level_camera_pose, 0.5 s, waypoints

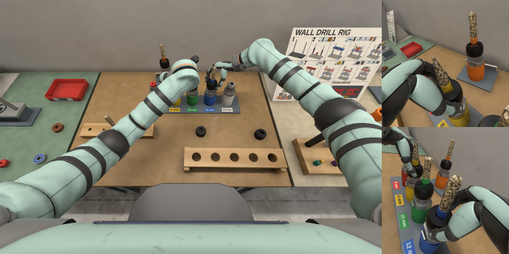R 90 469 469, -36 88 -30, -63 0 77, 40, tips 12 11 105, 20 64 106, 5 64 105. L -77 467 466, 15 88 44, 95 0 -32, 43, tips 13 -10 105, 20 -64 106, 6 -66 105. Base. Head 0 56. Camera 1395, 0 88 48, 100 0 0
R522617367464588470437500577040t500500500i500500500m500500500 L481617366515588544595500468043t500500500i500500500m500500500 B500500500 E500500

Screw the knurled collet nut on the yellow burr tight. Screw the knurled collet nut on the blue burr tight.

R523617367455589489478501598023t502516497i499491498m500491498 L481617366534588532569500428023t501486498i499507498m499508498
